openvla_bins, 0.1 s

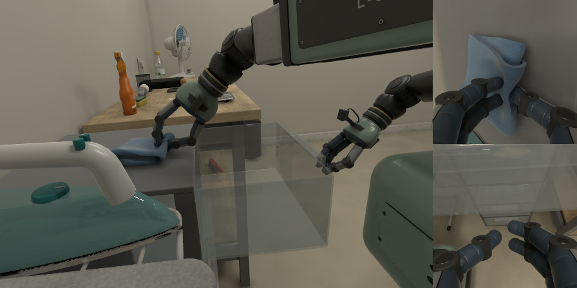R 280 58 654, -65 73 22, -7 -34 94, 7, tips 0 -12 145, 12 11 147, -12 11 147. L -112 -7 562, -65 70 29, 76 61 21, 6, tips 0 14 146, 12 -10 147, -12 -8 148. Camera 1092, -8 -93 -35

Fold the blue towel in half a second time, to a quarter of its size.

128 128 128 128 128 128 14 128 128 128 128 128 128 128 128 128 129 128 128 128 128 128 69 128 139 129 128 116 129 128 114 129
